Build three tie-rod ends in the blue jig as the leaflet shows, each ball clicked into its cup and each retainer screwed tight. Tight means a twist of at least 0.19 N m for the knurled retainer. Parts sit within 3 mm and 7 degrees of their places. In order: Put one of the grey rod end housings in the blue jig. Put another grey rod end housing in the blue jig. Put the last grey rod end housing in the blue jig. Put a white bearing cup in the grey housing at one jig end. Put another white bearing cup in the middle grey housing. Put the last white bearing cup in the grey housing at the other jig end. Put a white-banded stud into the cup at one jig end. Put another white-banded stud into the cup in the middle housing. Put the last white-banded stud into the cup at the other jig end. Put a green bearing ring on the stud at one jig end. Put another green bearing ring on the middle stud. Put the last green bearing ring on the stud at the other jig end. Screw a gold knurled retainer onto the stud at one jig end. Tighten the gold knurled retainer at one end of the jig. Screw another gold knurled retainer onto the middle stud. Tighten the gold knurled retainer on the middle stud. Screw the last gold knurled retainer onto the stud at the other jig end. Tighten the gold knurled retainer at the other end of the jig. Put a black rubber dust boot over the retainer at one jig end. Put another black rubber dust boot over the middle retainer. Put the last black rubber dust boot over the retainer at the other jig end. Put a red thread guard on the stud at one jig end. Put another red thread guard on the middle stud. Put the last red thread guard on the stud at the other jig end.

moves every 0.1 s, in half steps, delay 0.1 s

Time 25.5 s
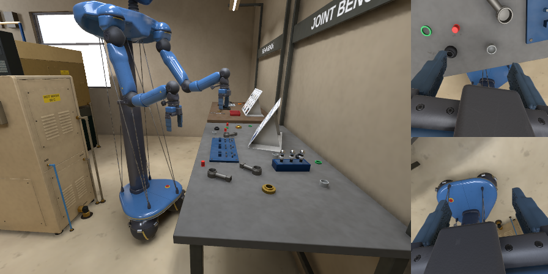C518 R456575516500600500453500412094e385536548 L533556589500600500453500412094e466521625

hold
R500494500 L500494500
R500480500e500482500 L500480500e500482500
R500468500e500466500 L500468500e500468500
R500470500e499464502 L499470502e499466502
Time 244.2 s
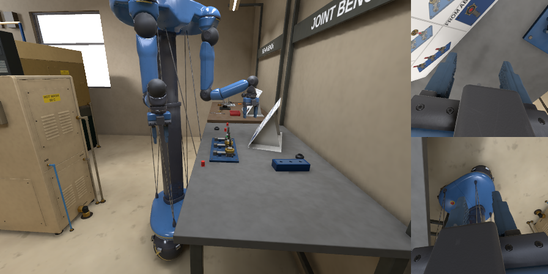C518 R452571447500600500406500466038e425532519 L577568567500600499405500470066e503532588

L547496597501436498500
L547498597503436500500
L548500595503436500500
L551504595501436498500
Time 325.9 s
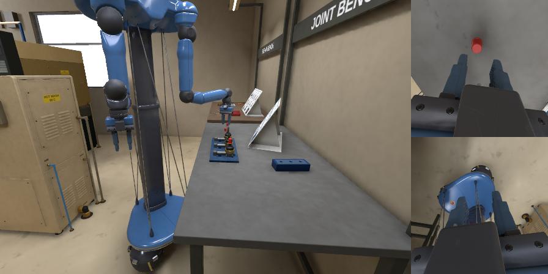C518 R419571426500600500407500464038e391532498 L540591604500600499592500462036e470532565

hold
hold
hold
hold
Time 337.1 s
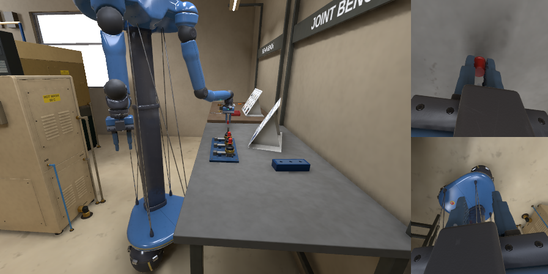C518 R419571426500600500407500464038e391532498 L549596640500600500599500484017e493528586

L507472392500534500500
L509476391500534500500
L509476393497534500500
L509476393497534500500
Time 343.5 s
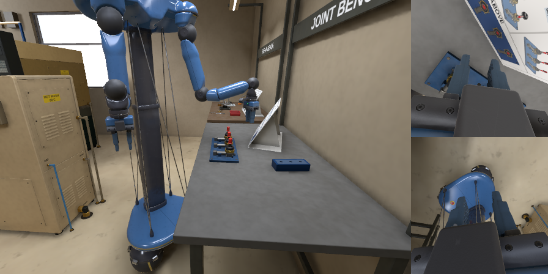C518 R419571426500600500407500464038e391532498 L571571543500600500544500410030e495529561

done
